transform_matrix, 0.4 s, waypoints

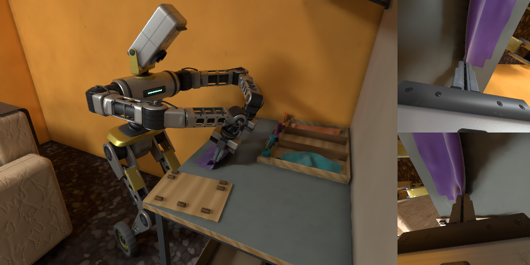R 431 62 790, -33 -10 -94, 90 28 -34, 3. L 370 264 791, -33 -10 -94, -90 -28 35, 3. Base. Camera 992 -586 1321, -65 63 -44, 70 72 -1
right matrix: -0.294 0.898 -0.326 0.431 0.956 0.276 -0.101 0.062 -0.001 -0.342 -0.940 0.790; gripper: 0.003
left matrix: 0.296 -0.896 -0.332 0.370 -0.955 -0.278 -0.103 0.264 0.000 0.347 -0.938 0.791; gripper: 0.003
base: 0.000 0.000 0.000

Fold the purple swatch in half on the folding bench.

right matrix: -0.293 0.899 -0.327 0.451 0.956 0.276 -0.100 0.069 0.001 -0.342 -0.940 0.768; gripper: 0.006
left matrix: 0.296 -0.896 -0.332 0.390 -0.955 -0.279 -0.101 0.271 -0.002 0.347 -0.938 0.769; gripper: 0.005
